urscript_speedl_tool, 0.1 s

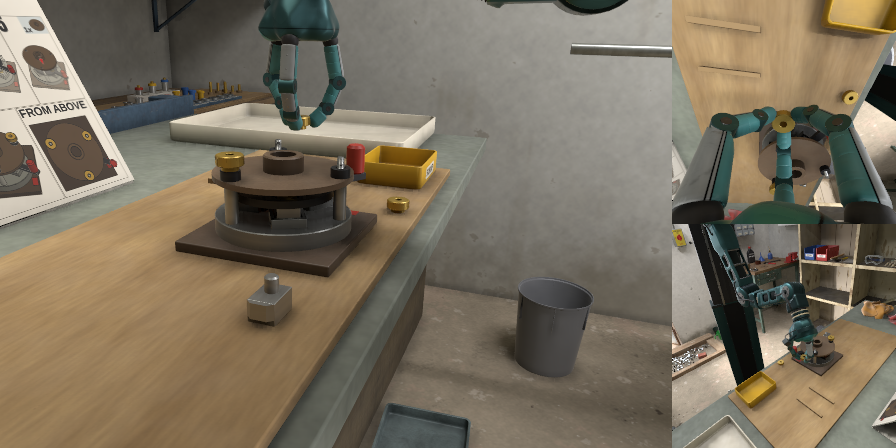R -44 111 725, 0 100 -1, 73 -1 -68, 22, tips 0 -19 152, 16 9 152, -17 10 153. Base. Camera 237, 1 34 94, 100 -2 0

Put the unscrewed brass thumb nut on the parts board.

speedl(in_tool([0.028, -0.014, 0.141, 0.02, -0.02, 0.72]), a=5)
rq_move(243)
set_thumb([0.000, 0.000, 0.000])
set_index([0.000, 0.000, 0.000])
set_middle([0.000, 0.000, 0.000])
set_base([0.000, 0.000, 0.00])
